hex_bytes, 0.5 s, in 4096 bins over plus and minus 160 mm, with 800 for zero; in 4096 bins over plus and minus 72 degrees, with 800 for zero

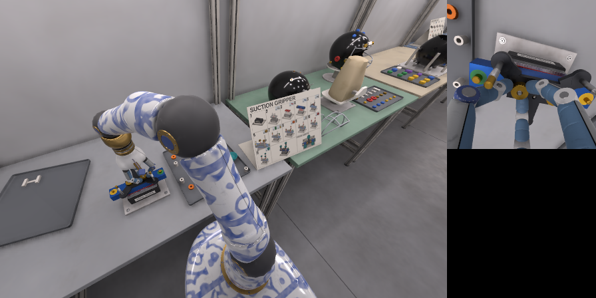R -313 536 361, 0 100 0, -97 0 -24, 18, tips 0 -22 147, 13 7 148, -12 8 148. Base. Head -30 47. Camera 657, 0 73 68, 100 0 0

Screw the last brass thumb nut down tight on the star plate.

8027F68008027FF6E3C9C8007DA8008208098037D7818801800800800800800
